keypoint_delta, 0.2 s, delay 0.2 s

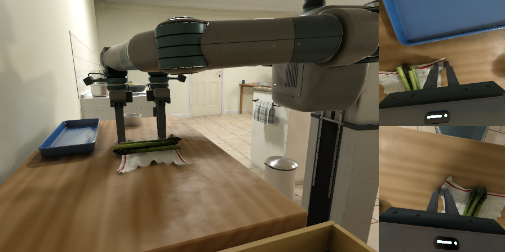R -103 222 770, 0 100 0, 30 0 -95, 17. L -234 222 729, 0 100 0, -30 0 95, 22. Base. Camera 235, 0 24 97, 100 2 0

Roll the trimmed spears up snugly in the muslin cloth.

R501503496501500496498500506 L501503496504500489497500509
